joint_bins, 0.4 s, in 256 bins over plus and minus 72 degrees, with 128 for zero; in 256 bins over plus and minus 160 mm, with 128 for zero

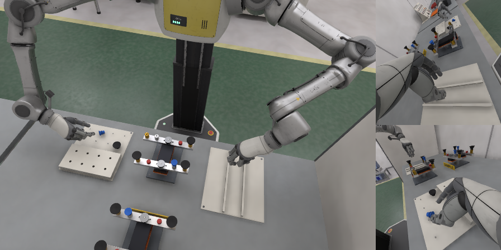R joints 62 66 -124 73 15 57 90, 505 -346 67, -51 50 -70, 69 72 0, 21, tips 14 25 134, 16 77 135, 7 47 80, -11 43 71. L joints 36 74 -54 117 88 -43 -27, 540 294 134, 0 0 -100, -37 93 0, 40, tips 14 -23 134, 26 -79 135, 7 -79 135, -11 -43 71. Torso joints 882. Base. Camera 968 138 860, -59 -8 -80, -20 98 5

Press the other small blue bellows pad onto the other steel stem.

125 125 129 124 129 129 127 51 128 128 128 128 128 128 128 128 128 128 128 128 128 128 128 128 128 128 128 97 128 128 128 128 128 128 128 128 128 128 128 128 128 128 128 128
